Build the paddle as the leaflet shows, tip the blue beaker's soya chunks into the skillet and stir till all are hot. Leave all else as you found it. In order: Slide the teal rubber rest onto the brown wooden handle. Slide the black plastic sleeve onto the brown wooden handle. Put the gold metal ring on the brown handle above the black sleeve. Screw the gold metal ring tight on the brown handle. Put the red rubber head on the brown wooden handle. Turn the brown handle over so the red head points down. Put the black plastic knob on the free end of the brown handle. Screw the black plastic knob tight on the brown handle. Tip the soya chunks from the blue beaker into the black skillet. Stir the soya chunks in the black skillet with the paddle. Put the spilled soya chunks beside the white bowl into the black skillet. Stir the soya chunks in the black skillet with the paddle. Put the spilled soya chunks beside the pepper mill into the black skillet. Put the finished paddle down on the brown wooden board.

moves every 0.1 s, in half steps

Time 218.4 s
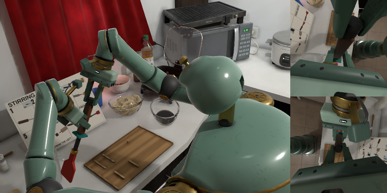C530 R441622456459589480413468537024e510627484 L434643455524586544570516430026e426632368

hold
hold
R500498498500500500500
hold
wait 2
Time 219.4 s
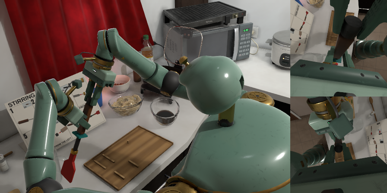C530 R441622456459589480437488577024e512624487 L434643455524586545570516430026e426632368

R502498498458592479500
R502498498458592479500e512478514
R502498498458592479500
R502498498456592479500
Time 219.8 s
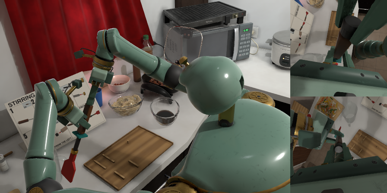C530 R441622456459589481493518598024e516619491 L434643455525586545570516430026e426633368

R502498498456592479500
R502498498456590477500
R502498496456590477500
R502498496456592477500
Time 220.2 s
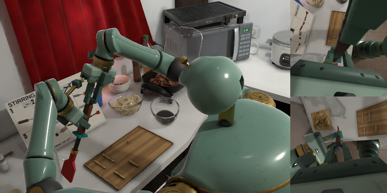C530 R441622456459589480566544562024e519613493 L434643455525586545570516430026e426633368

R502498496456592479500
R502498496458590479500
R502498496458590477500
R502498496456592477500
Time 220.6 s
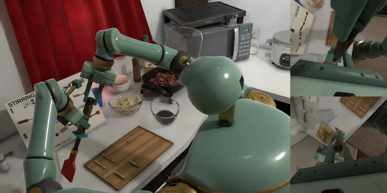C530 R441622456459589481591540490024e522607494 L434643455525586545570516430026e426633368

R502498496456592479500
R502498496456590479500
R502498496456590477500
R502498496456592477500
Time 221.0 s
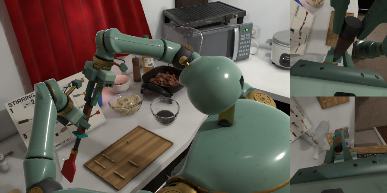C530 R441622456459589481564513424024e525601494 L434643455525586545570516430026e426633368

R502498496456590479500
R502498496456590479500
R502498496454590477500
R502498494454590477500
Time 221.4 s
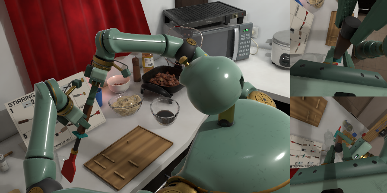C530 R441622456459589481499479402024e528596493 L434643455525586544570516430026e426632368

R502498494456590479500
R502498494456592479500
R502498494454592479500
R502498494454590479500e504490496
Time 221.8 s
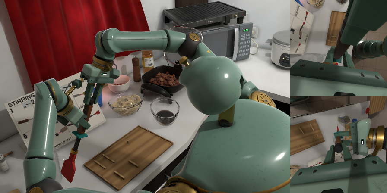C530 R441622456459589481435457438024e531590491 L434643455524586545570516430026e426633368

R502498496456590479500e500500500
R500498496458584479515
R500498496472556486513
R502498498492518496500
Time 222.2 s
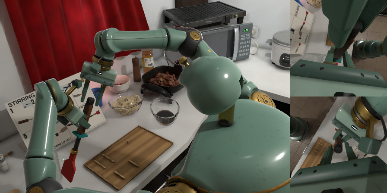C530 R441622456459589480409458497037e531589490 L434643455524586545570516430026e426633368

R502498498514468508500
R502498500532428517500
R502500502542410523500
R502500500544406523500
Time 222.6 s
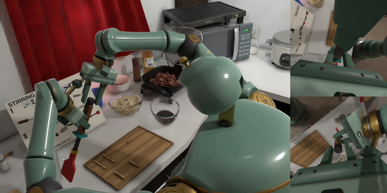C530 R441622456459589480425455452037e530593492 L434643455524586545570516430026e426633368

R502500500544408521500
R500500498542408521500
R500500498542408523500
R502500500542408523500
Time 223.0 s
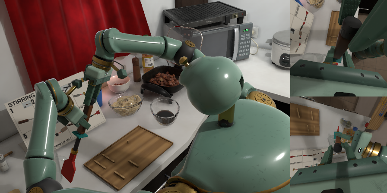C530 R441622455459589480484471406037e526600494 L434643455524586545570516430026e426633368

R502498500542410523500
R502498500544408523500
R502500500544408521500
R500500500544410521500
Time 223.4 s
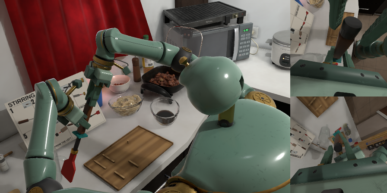C530 R441622456459589480552504414037e523606494 L434643455524586545570516430026e426633368

R500500498542408523500
R502500498542408523500
R502500500544410521500
R502500500544408521500
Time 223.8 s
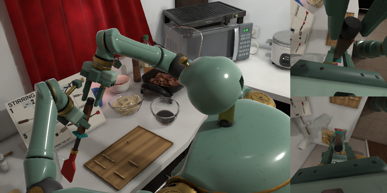C530 R441622456459589480590535473037e520611493 L434643455524586545570516430026e426633368

R500500498542408521500
R500500500542408523500
R502500500542408523500
R502498500544408523500
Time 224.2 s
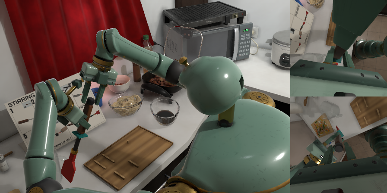C530 R441622456459589480580545539037e517617492 L434643455524586545570516430026e426633368

R502498500544410523500
R502500498542408521500
R502500500542408521500
R500500500542408521500
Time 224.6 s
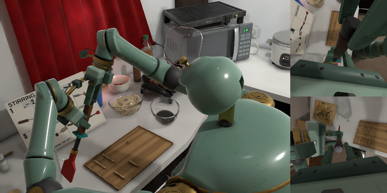C530 R441622456460589480526533591037e514621489 L434643455524586545570516430026e426633368

R500500500542410523500
R502500498542410523500e492516490
R502498498544408523500e498502498
R502498498544408521500
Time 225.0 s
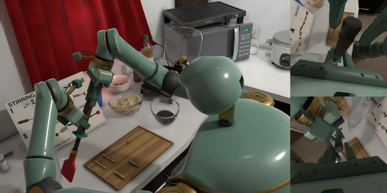C530 R441622456459589480450496586037e512624487 L434643455524586545570516430026e426633368

R502500500542408521500
R500500500540414519463
R500498500526444514500
R502498498510476506500
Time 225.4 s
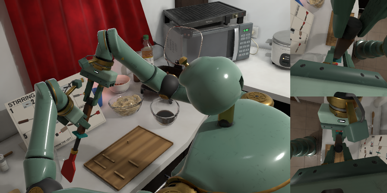C530 R441622456459589480414469540024e510627484 L434643455524586545570516430026e426633368

R502500500502492502500
hold
hold
R502498498500502500500
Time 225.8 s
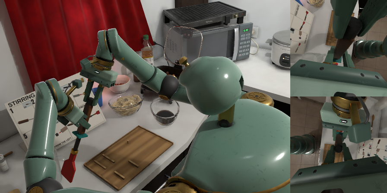C530 R441622456459589480412468536024e510627484 L434643455524586544570516430026e426633369

hold
hold
hold
R500500498482538490500
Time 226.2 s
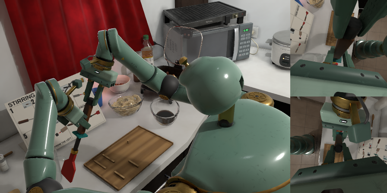C530 R441622456459589480413468537024e510627484 L434643455524586545570516430026e426633368

R502498498464576483500
R502498498458590479500
R502498498458592479500
R502498498456592479500e512478516
